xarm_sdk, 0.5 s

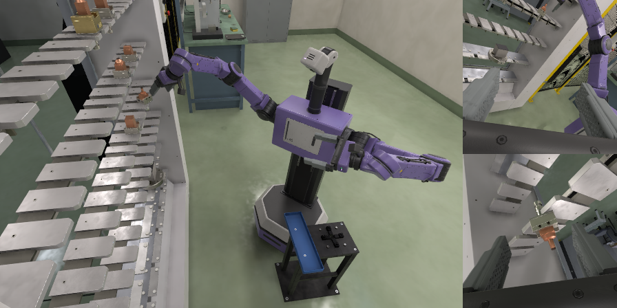R 527 -539 1194, 13 -67 -73, 98 0 17, 76. L 445 150 1157, 7 -99 -14, -91 -13 39, 94. Camera 1131 328 1706, -59 -46 -66, -61 79 0
right.set_servo_cartesian([526.7, -538.6, 1194.0, 166.6, 41.1, 81.1])
right.set_gripper_position(684)
left.set_servo_cartesian([444.7, 150.3, 1157.0, 110.0, -65.4, -14.0])
left.set_gripper_position(850)

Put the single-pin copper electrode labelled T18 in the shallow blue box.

right.set_servo_cartesian([540.6, -577.6, 1186.4, 179.7, 48.0, 94.9])
left.set_servo_cartesian([444.6, 149.8, 1157.1, 110.0, -65.4, -14.1])
